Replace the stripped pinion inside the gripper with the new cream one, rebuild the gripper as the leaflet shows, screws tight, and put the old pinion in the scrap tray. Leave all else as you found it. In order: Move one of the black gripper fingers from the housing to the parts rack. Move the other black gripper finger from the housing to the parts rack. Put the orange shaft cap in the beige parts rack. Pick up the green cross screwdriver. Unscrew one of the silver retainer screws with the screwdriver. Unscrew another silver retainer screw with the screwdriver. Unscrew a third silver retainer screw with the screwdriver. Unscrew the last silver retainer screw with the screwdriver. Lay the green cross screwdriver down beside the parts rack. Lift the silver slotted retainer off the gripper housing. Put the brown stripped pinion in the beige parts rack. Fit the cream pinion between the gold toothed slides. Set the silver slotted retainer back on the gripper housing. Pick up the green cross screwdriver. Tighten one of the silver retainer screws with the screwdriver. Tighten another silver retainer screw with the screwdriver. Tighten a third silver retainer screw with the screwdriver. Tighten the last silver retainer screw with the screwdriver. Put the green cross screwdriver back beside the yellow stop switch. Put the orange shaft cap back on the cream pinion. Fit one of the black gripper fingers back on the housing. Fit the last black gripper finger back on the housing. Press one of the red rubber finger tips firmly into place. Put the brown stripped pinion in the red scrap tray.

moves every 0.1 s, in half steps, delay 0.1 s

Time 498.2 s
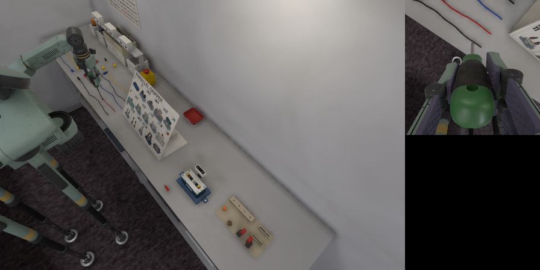C554 R360713495500600500597500475030e287685454

B501514500
B501510500
B501506500
hold
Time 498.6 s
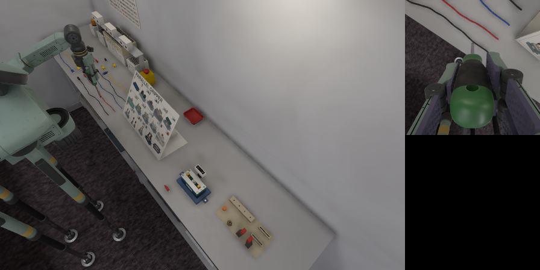C554 R356713499500600500597500475030e282685459

hold
hold
hold
hold
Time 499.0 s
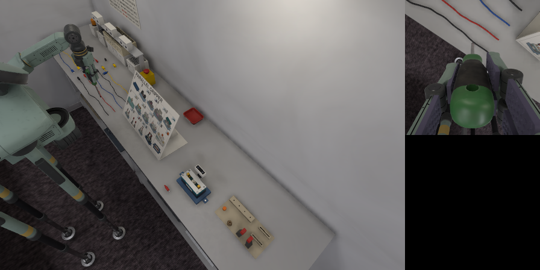C554 R356713499500600500597500475030e282685459

R502492501
R506486505500496500500
R519488515500490500500
R533494525500484500500
R546500534500476500500e538486534
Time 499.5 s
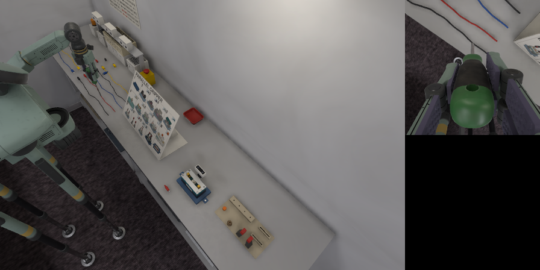C554 R358711501500600500598500478030e284683461

R554506540500472500500e546492542
R562516546502466499500e552496547
R566524551502464499500e555502550
R568530552502462499500e559502549
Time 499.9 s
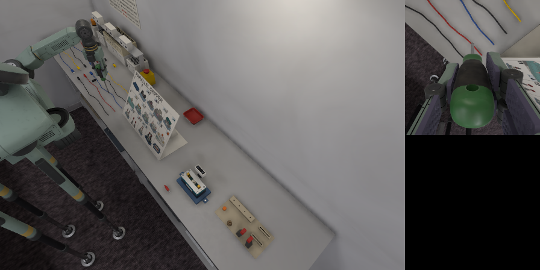C554 R368712509500600499600500498030e294681469

R566534551502462499500
R566538551502462499500
R566538551502462499500
R565538549502464499500
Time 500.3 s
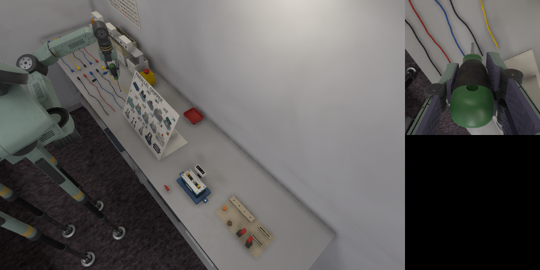C554 R382719520500600499597500525030e306681478

R557538543502468499500
R543540531502476499500
R525540522502484499500
R511540509
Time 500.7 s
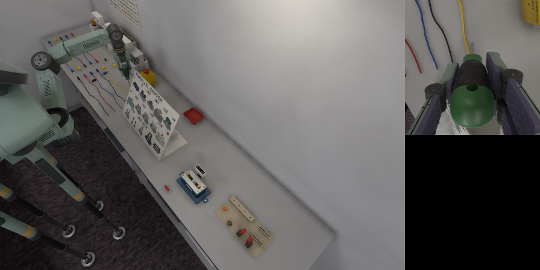C554 R394727528500600499589501546030e318682484

R503540503
R500534500
R498524501
R495514506
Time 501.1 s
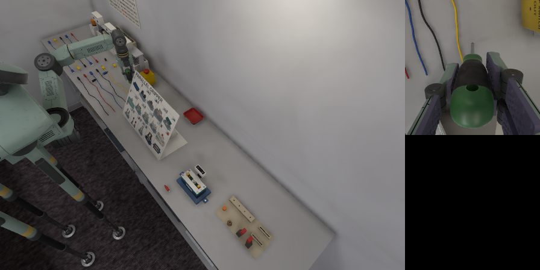C554 R396735530500600500587500549030e318686486

R490508516500498500500
R480510536
R470516553
R463528564
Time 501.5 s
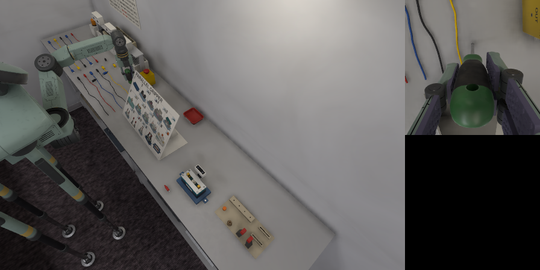C554 R394737533501600499587500550030e318687486

R460538569
R462550566
R466560561
R470566553
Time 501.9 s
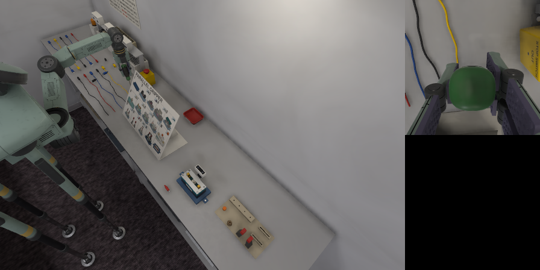C554 R386742546501600499587500550030e318691488

R471562549
R477566542
R480572537
R485568527
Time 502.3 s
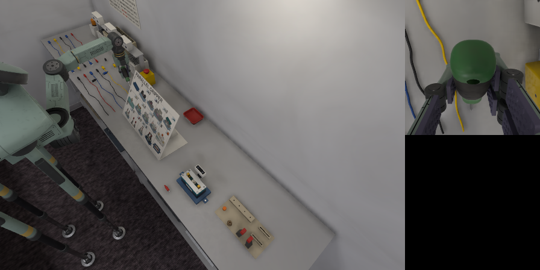C554 R381755556500600499587501550030e320699491

R487560521
R493550512
R496540507
R499522502
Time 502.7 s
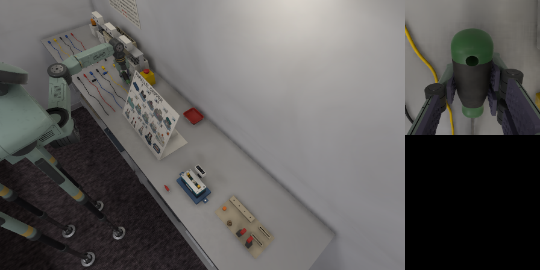C554 R378767561500600499587500549030e320705492

hold
hold
hold
R501502502502500501522
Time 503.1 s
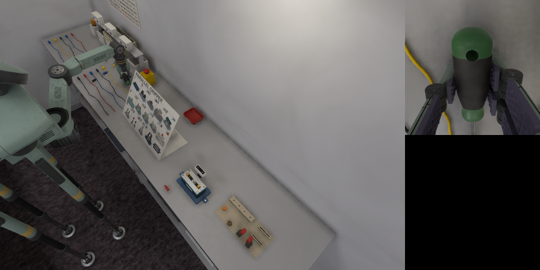C554 R378770561500600499587500550030e320706492

hold
R500500500
R500498500500500500500
hold
